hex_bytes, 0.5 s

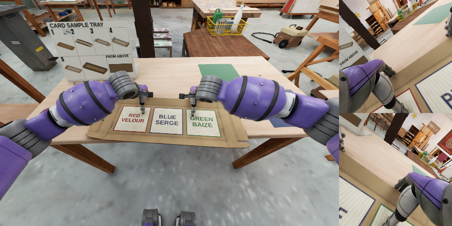R 114 418 387, 0 100 5, 5 -5 100, 83, tips 16 -12 123, 24 82 128, 2 89 129, -17 81 124. L -123 418 397, 1 100 3, -6 3 -100, 90, tips 15 10 123, 22 -96 127, 4 -94 125, -13 -94 123. Base. Camera 1274, 0 78 62, 100 0 0

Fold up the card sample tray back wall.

8008008008008008004BC80080080080080080080080080080080080080080080080080080048B8008008008258B681D7F384A8337ED8B8802800800800
